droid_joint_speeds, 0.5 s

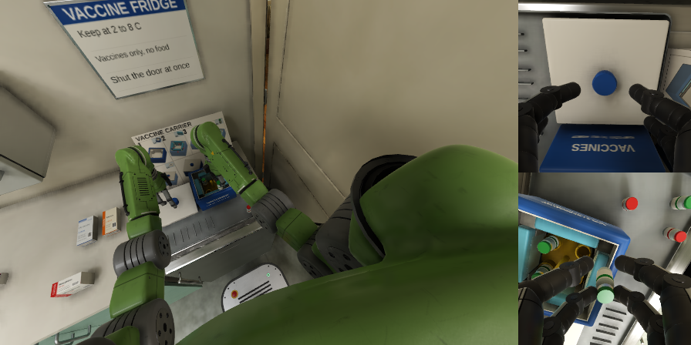R joints -17 2 60 49 120 147 -63, 527 -59 1022, -1 -1 -100, -93 -36 2, 20, tips 18 -18 146, 18 18 147, -18 16 150, -18 -15 149. L joints -2 14 46 43 134 128 -44, 591 182 968, 0 0 -100, 100 -1 0, 47, tips 18 31 147, 18 -32 147, -18 -69 147, -18 51 147. Torso joints 825. Base. Camera 99 -31 1660, 50 -25 -83, -44 -90 0

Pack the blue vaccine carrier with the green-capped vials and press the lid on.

[-0.16, 0.56, -0.38, -0.34, 0.24, -0.33, -0.30, 0.84, 0.000, 0.000, 0.000, 0.000, 0.000, 0.000, 0.000, 0.000, 0.000, 0.000, 0.000, 0.000, 0.00, -0.01, 0.01, 0.01, 0.00, 0.01, 0.00, 0.63, 0.000, 0.000, 0.000, 0.000, 0.000, 0.000, 0.000, 0.000, 0.000, 0.000, 0.000, 0.000, 0.000, 0.000, 0.000, 0.000]
